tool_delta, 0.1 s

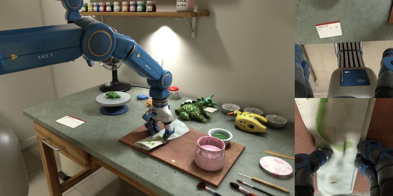R 46 457 780, 2 100 -2, -69 3 72, 36, tips 0 -30 116, 15 28 117, -15 28 117. L -279 193 915, 0 100 0, 78 0 -63, 115, tips 0 72 116, 15 -71 117, -15 -71 117. Camera 491, 0 37 93, 100 1 0

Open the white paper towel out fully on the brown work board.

R500499503495500500501t500500500i500500500m500501500 L500500500
